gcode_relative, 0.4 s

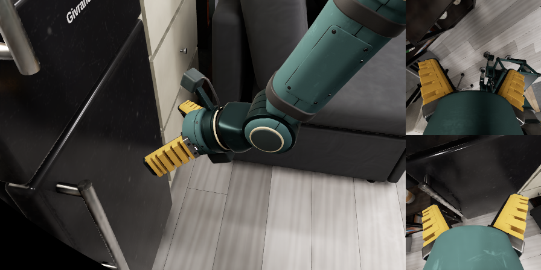R 651 141 817, 71 50 -50, 57 -82 -1, 87. L 424 394 776, 0 0 -100, 0 -100 0, 87. Camera 277 298 1253, 58 -35 -73, -54 -84 -2

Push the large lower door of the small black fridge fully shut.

M2
